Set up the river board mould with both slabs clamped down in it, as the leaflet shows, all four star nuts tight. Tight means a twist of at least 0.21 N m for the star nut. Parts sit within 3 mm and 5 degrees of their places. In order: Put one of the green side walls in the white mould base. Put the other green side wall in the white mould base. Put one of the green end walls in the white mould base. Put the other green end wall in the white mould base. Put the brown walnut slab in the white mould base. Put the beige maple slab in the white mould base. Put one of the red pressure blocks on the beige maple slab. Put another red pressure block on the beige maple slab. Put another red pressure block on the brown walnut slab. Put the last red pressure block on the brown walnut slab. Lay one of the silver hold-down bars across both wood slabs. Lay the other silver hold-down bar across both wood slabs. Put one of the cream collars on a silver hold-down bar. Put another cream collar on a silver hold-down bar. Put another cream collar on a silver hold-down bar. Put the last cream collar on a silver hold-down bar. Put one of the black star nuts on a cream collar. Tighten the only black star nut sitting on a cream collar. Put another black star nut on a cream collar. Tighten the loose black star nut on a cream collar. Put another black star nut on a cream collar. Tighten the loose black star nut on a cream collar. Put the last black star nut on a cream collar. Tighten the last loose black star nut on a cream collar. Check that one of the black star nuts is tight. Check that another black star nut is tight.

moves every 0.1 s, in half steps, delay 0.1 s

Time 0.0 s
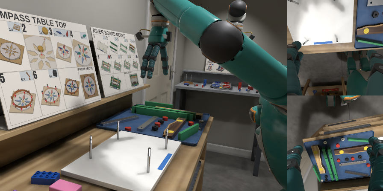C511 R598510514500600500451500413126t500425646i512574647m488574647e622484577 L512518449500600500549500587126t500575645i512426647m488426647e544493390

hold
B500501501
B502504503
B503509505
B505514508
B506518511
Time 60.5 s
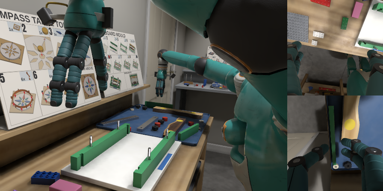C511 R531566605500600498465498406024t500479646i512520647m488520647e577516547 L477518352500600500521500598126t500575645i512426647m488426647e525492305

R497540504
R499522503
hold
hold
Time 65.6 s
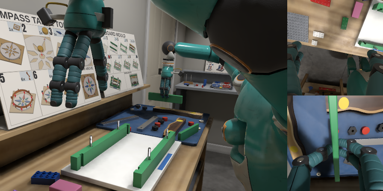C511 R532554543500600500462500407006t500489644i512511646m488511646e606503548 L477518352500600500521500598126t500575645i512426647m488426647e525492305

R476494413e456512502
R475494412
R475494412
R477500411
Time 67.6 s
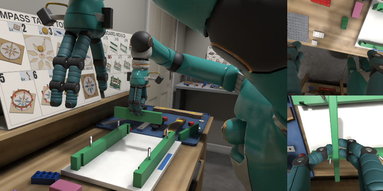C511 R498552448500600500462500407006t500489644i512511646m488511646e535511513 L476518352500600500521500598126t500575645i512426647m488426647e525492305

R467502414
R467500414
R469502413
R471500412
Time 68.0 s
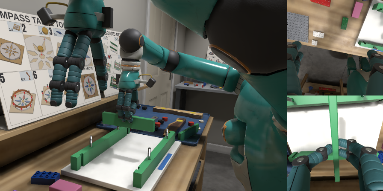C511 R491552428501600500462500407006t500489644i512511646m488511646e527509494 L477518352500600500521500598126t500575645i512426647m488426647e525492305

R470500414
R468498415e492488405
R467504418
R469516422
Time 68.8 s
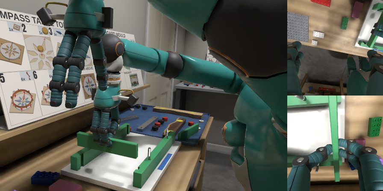C511 R479560399500600500462500407006t500489644i512511646m488511646e524512458 L477518351500600500521500598126t500575645i512426647m488426647e524493305

R501516502
hold
hold
hold
R503502501498500501500
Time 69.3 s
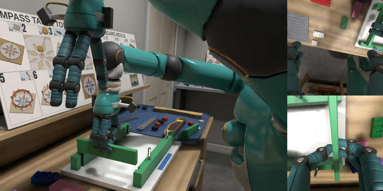C511 R479563399500600500462500407006t500489644i512511646m488511646e523514459 L477518352500600500521500598126t500575645i512426647m488426647e524493305

R505506502496500502500
R505506502495500503500t500527485i500475486m500475486
R505504502495498503500
R505504502495498503500
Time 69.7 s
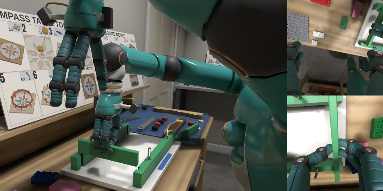C511 R480564399499600497462497407006t500489644i512511646m488511646e522515462 L477518352500600500521500598126t500575645i512426647m488426647e524493305

R504504500
R503502501498500501500
hold
R500500500
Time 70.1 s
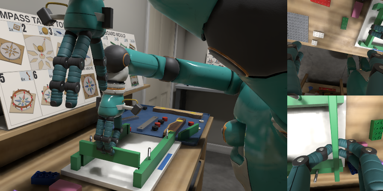C511 R481565399497600495463494407006t500489644i512511646m488511646e522516465 L477518352500600500521500598126t500575645i512426647m488426647e524493305

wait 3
R501500497
R501502497
R502504499
R500504500
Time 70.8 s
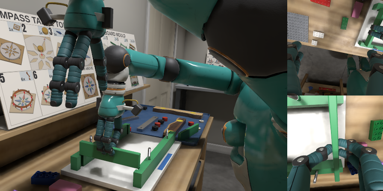C511 R481565399497600495463494407006t500489644i512511646m488511646e522516465 L477518352500600500521500598126t500575645i512426647m488426647e524493305

R498504501
R500504500
hold
R500502500
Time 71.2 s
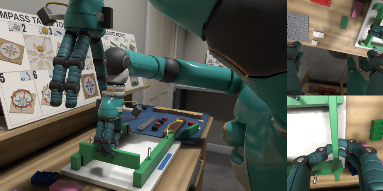C511 R481566399497600495463494407006t500489644i512511646m488511646e522517465 L477518352500600500521500598126t500575645i512426647m488426647e524493305

R501504502
R501506502
R500508500
R500508500e501498497
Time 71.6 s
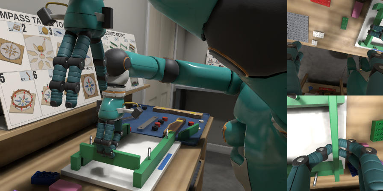C511 R481567399497600495463494407006t500489644i512511646m488511646e522517465 L477518352500600500521500598126t500575645i512426647m488426647e524493305

R502508499
R502508499
R501512502
R500508500
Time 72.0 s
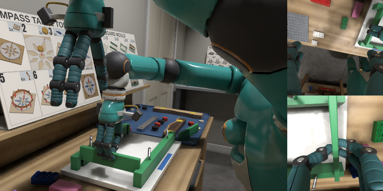C511 R482569399497600495463494407006t500489644i512511646m488511646e522518465 L477518352500600500521500598126t500575645i512426647m488426647e525492305

R500508500
R500508500
R500508500
R499510498
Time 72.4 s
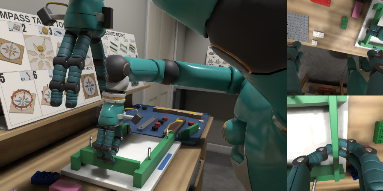C511 R482571399497600495463494407006t500489644i512511646m488511646e522519466 L477518352500600500521500598126t500575645i512426647m488426647e525492305

R499510498
R498508501
R500508500
R500508500
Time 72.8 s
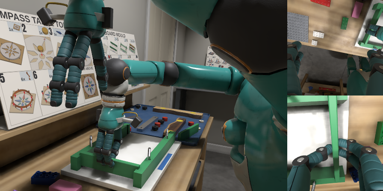C511 R481574399497600495463494407006t500489644i512511646m488511646e522520465 L477518352500600500521500598126t500575645i512426647m488426647e525492305

R500508500
R500508500
R500508500
R500506500
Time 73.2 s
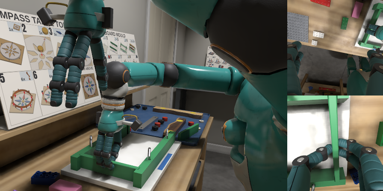C511 R481575399497600495463494407006t500489644i512511646m488511646e522521466 L477518352500600500521500598126t500575645i512426647m488426647e525492305

hold
R500500500
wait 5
R498502501
Rt500520490i500480490m500480490
R498502501t500507497i500493497m500493497
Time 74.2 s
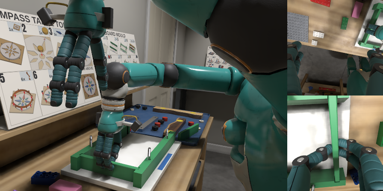C511 R481576399497600495463494407006t500489644i512511646m488511646e522521466 L477518352500600500521500598126t500575645i512426647m488426647e525492305

Rt500499500i500501500m500501500
Rt500498500i500502500m500502500
R498502501502500499500t500497500i500503500m500503500
Rt500496500i500504500m500504500
Rt500491500i500509500m500508500
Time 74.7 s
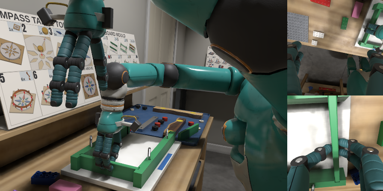C511 R481576399498600495463495407012t500485644i512514646m488514646e522521465 L477518352500600500521500598126t500575645i512426647m488426647e525492305

Rt500493501i500507501
hold
Rt500498501m500503501
Ri500501500
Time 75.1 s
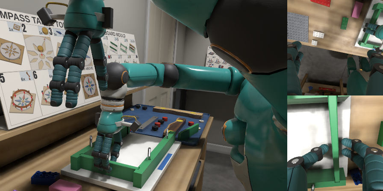C511 R481576399497600495463495407027t500478645i512521647m488522646e522521465 L477518352500600500521500598126t500575645i512426647m488426647e525492305

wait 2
R502492499e502506499 L502492499
R502472499499500503500e506510495 L504472498501500502500e500486500
R500454500e516500487 L504454500502500504500e505468502
R498446501501500502500e523488479 L504448500e509454504
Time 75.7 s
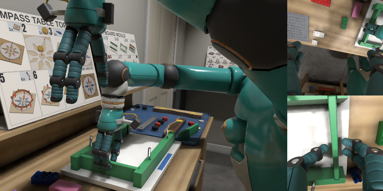C511 R481573399497600495463494407028t500477645i512522647m488522647e522523465 L477515351499600500521500598126t500575645i512426647m488426647e525491305

R500454500e527488473 L503454501e507458510
R502470499e530490471 L498468501e507464510
R500492500499502498500e529498474 L494490501499500498500e505474509
R500510500500500496500e517514480 L492510502498500496500
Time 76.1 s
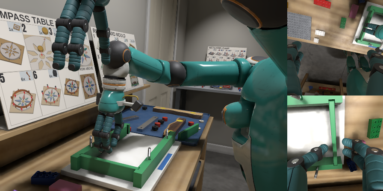C511 R481562399496600495463494407028t500477645i512522647m488522647e528519459 L478504351498600501521499598126t500575645i512426647m488426647e527481306

R500514500501500497500
hold
hold
hold
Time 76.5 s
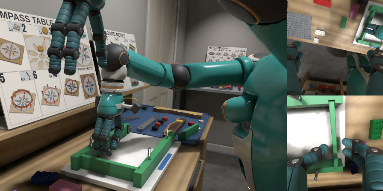C511 R481564399498600495463495407028t500477645i512522647m488522647e530522457 L476506352500600500521500598126t500575645i512426647m488426647e526481307

R501492502
R501482506502500499500
R505466511505498497500
R513456520507494496500e497466511
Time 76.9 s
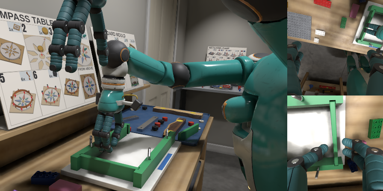C511 R481562400498600496463495407028t500477645i512522647m488522647e530520457 L477505352500600500521500598126t500575645i512426647m488426647e526481307

R526464547505484497500e492470558
R539480572504474498500e494476602
R546494586502468499500e500476619
R548496590500466500500e510466621
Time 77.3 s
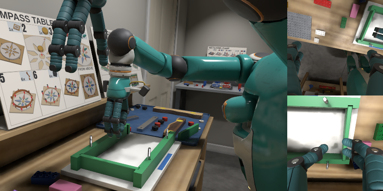C511 R487554409499600500474500404028t500477645i512522647m488522647e529514469 L477505351500600500521500598126t500575645i512426647m488426647e526481307

R549500587499468498500e519472612
R549500587501466497500
R548500585501466497500
R546500586501466497500e536490592
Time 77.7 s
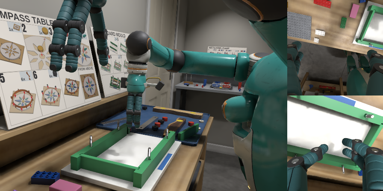C511 R497554429499600500499500400028t500477645i512522647m488522647e532509493 L477505352500600500521500598126t500575645i512426647m488426647e526481307

R546500585499466498500e544476590
R547500584499468498500
R552502584501468497500
R553502581502468499500
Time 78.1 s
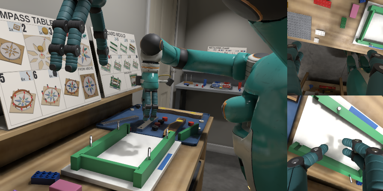C511 R508554448499600499524499403028t500477645i512522647m488522647e542507514 L477505352500600500521500598126t500575645i512426647m488426647e526481307

R555502577502468499500
R560502573501468497500m500499500
R566502567499470498500
R569502561500470500500e577486559
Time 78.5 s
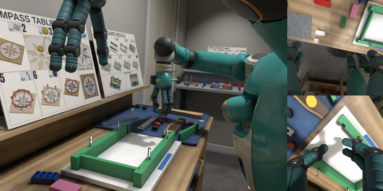C511 R520555465500600500548500412028t500477645i512522647m488522647e556508530 L477505352500600500521500598126t500575645i512426647m488426647e526481307

R573506559502470499500
R579508558501472497500t500501500i500499500m500499500
R578508557499474498500
R575512554500474500500
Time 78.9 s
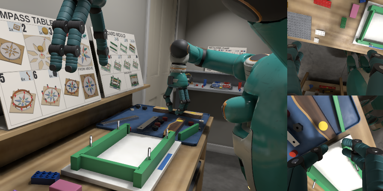C511 R537556478500600500566500425027t500477645i512522647m488521647e575505542 L477505352500600500521500598126t500575645i512426647m488426647e526481307

R550512535502482499500
R524510517501492497500
R511510508499496498500t500499500
R511510508500496500500m500501500
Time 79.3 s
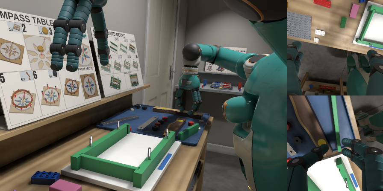C511 R548558487500600500576500435026t500478645i512521647m488521647e591501548 L477505352500600500521500598126t500575645i512426647m488426647e526481307

R512508510500496500500
R512508510500496500500
R511510508500496500500
R510512506500494500500e513510503
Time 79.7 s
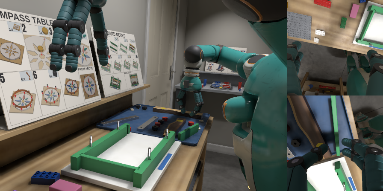C511 R551560488500600500578500437027t500477645i512521647m488521647e595500548 L477505352500600500521500598126t500575645i512426647m488426647e526481307

R510510506502494499500e506544508
R512512510500496500500e506580508
R508526507e500628504
R506542504e489668488 L500500500
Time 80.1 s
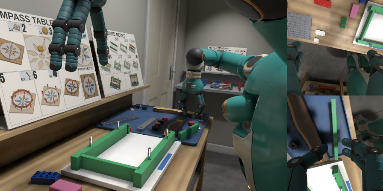C511 R553563490500600500580500441027t500477645i512521647m488522647e598509550 L477505352500600500521500598126t500575645i512426647m488426647e526481307

R504540503e493648477
R503532501e498592479
R500516500
Re497514495
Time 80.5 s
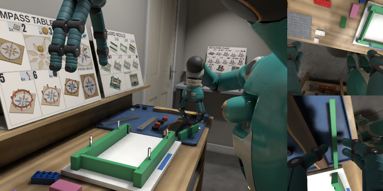C511 R554571491500600499580499440027t500477645i512521647m488522647e597538546 L477505352500600500521500598126t500575645i512426647m488426647e526481307

hold
hold
R500500500m500499500
R500504500t500501500e501492502
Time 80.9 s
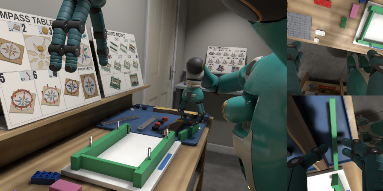C511 R554571491500600500580500440027t500477645i512521647m488522647e597540546 L477505352500600500521500598126t500575645i512426647m488426647e526481307

R500510500t500500501e505488504
R498518501t500505499i500496499m500496499e507490505
R498526501t500503500i500498500m500497500e511492503
R498526501t500508497i500494498m500494498e513492503
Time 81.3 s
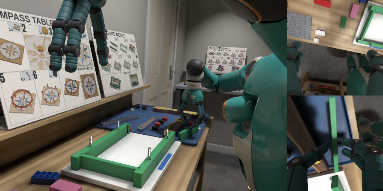C511 R554574491500600500580500440025t500478646i512520646m488520647e598538547 L477505352500600500521500598126t500575645i512426647m488426647e526481307

R499526503t500501500i500499500m500499500e511492503
R499520503t500503499i500497499m500497499e508490503
R501512502t500497501i500501501m500502501
Rt500498501i500501501e501490502
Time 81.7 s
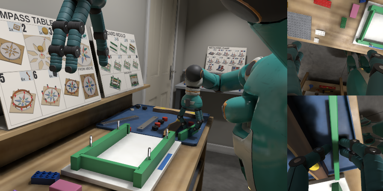C511 R554579491501600500580499440017t500483644i512517646m488517646e600537547 L477506352500600500521500598126t500575645i512426647m488426647e526481307

R500504500
hold
Rt500503500i500496500m500496500
R502500499t500504500i500495500m500495500
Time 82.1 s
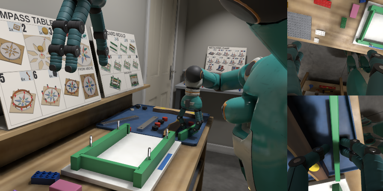C511 R553580491500600500580500440020t500481645i512518647m488518646e600536548 L477505352500600500521500598126t500575645i512426647m488426647e526481307

Rt500505500i500495500
R500500500t500504500i500495500m500495500
Rt500504500i500495500m500495500
Rt500499500i500499500m500495500
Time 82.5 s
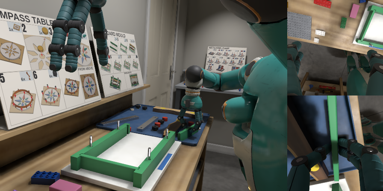C511 R554580491500600500580500441011t500485645i512513647m488513647e600536548 L477505352500600500521500598126t500575645i512426647m488426647e526481307

Rt500506497i500495498m500495498
Rt500519490i500486493m500486493
Rt500531482i500477488m500479488
Rt500532481i500475487m500477487
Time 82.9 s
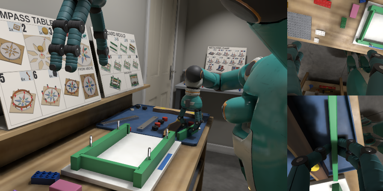C511 R553580491500600500580500440008t500486645i512511646m488511646e600536548 L477505352500600500521500598126t500575645i512426647m488426647e526481307

Rm500476487
Rt500529482i500475487
hold
hold
R500492500e496486502
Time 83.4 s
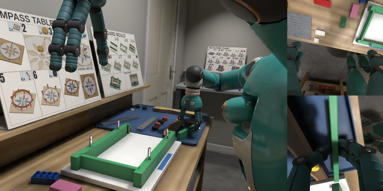C511 R553580491500600500580500440006t500488644i512511646m488511646e600536548 L477505352500600500521500598126t500575645i512426647m488426647e526481307

R500484500502502499500e496472505
R500470500502504499500e492460506
R496458500500504500500
R493446499499508498500e485448506
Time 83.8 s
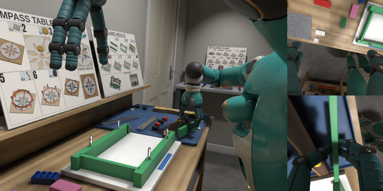C511 R553575491500600501579500439006t500488644i512511646m488511646e599530549 L477505352500600500521500598126t500575645i512426647m488426647e527480307

R487434500500514500500
R479444499500522500500e477462498
R477462498500530500500e474472498
R473472500500532500500e479472498
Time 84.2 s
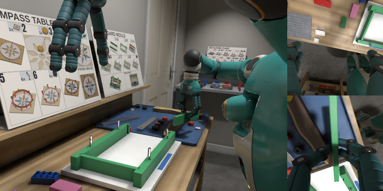C511 R550563491500600500570500429006t500488644i512511646m488511646e595521549 L477505352500600500521500598126t500575645i512426647m488426647e527480307

R473480500497532499500
R470482499498532501500
R471486497500532500500e472492494
R468486494500532500500e471480492
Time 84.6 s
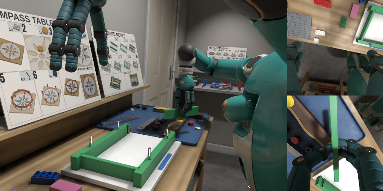C511 R544558491501600500550499414006t500488644i512511646m488511646e590517548 L477505352500600500521500598126t500575645i512426647m488426647e527480307

R467486492500532500500
R465488489500532500500e468488490
R466492486500530500500e467486488
R461490482498532501500
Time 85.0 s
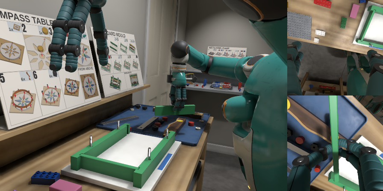C511 R536556489501600499528499404006t500488644i512511646m488511646e583514546 L477505352500600500521500598126t500575645i512426647m488426647e526480307

R459492476498532501500
R457496473500532500500e453490479
R455498469499532503500
R453498466499532503500e451496474
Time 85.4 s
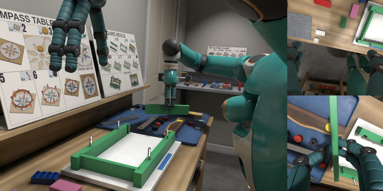C511 R527554484500600499503499400006t500488644i512511646m488511646e573513542 L476505352500600500521500598126t500575645i512426647m488426647e526480307

R453500461498530501500
R450498460498532501500
R451498462498532501500
R451512462498530501500
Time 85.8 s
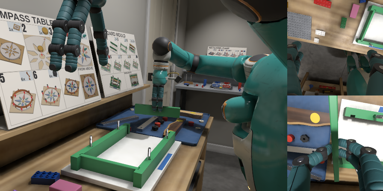C511 R516554475499600498478498402006t500488644i512511646m488511646e562513535 L477505352500600500521500598126t500575645i512426647m488426647e526481307

R455524465498526501500
R472534476498518501500
R491536491
R501530497
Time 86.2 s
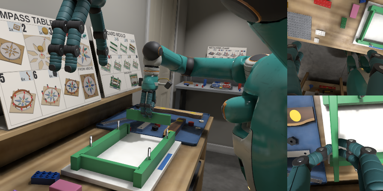C511 R508560469499600497463497407006t500488644i512511646m488511646e554517528 L476505351500600500521500598126t500575645i512426647m488426647e526481307

R502520499
hold
R500502500
hold
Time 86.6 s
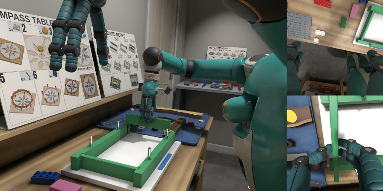C511 R508564468499600497463496407006t500488644i512511646m488511646e554519528 L477505352500600500521500598126t500575645i512426647m488426647e526481307

hold
R501502502
Rt500528483i500475486m500475486
R501504502
R501506502
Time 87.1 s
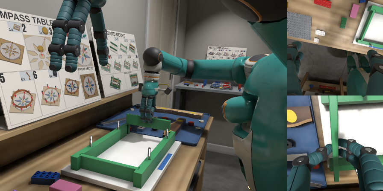C511 R509564469499600497463496407006t500488644i512511646m488511646e554519528 L477505352500600500521500598126t500575645i512426647m488426647e526481307

R501506502498498501500
R502504499
R502504499
hold
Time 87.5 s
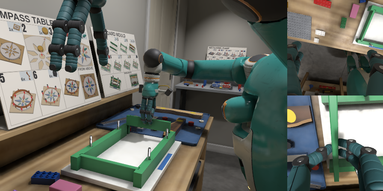C511 R509566469498600496464495407006t500488644i512511646m488511646e555520529 L477505352500600500521500598126t500575645i512426647m488426647e526481307

R500502500
R500502500
R500504500
R500504500
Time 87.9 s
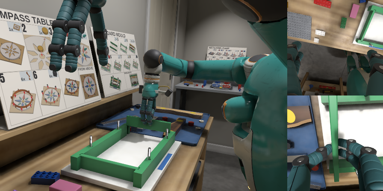C511 R509566469498600496464495407006t500488644i512511646m488511646e555520529 L477505352500600500521500598126t500575645i512426647m488426647e526481307

R498504501
R499504503
R499506503
R501508502
